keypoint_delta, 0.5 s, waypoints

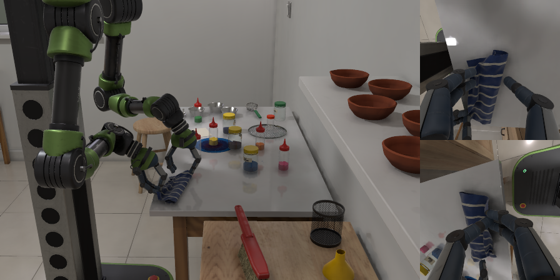R -181 697 1307, 35 94 1, -93 35 11, 0, tips 0 -2 143, 12 3 145, -12 4 145. L -105 680 1426, -7 100 0, 98 7 -17, 48, tips 0 33 146, 12 -32 147, -12 -32 147. Base. Camera 728, 0 37 93, 100 1 0

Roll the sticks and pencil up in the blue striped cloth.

R502498501498502499484505500t500489503i500509502m500508502 L499501499495499501504500500t500499500i500500500m500501500 B500500500
